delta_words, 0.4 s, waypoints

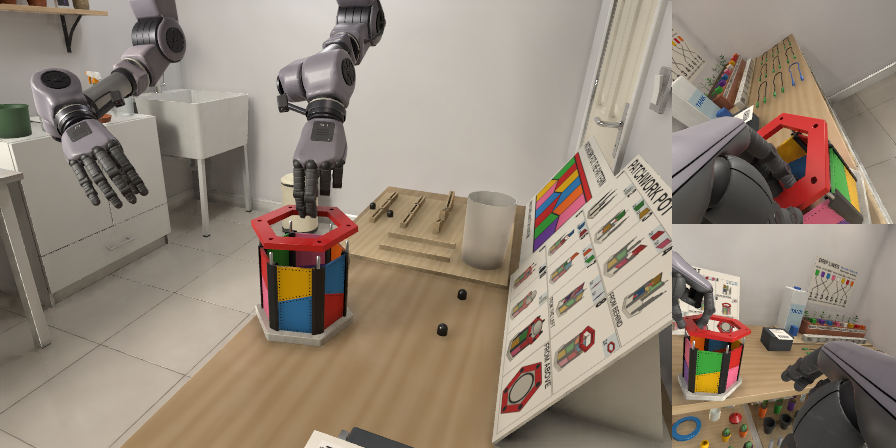R -334 243 702, 46 89 -2, 43 -24 -87, 96, tips 15 -12 123, 26 105 124, 5 106 125, -16 106 122, -40 102 103. L -38 252 667, -1 100 0, 14 1 99, 16, tips 15 -32 124, 22 -63 126, 5 -63 125, -12 -42 56, -28 -40 51. Base. Camera 426, 1 39 92, 100 -2 0

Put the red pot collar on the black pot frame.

Rt500500500i500500500m500500500r500500500 L left 1 down 7 away 2 tipnear 1 tipleft 1 close 15t505472489i499517494m500512494r500500500l500501501 B500500500
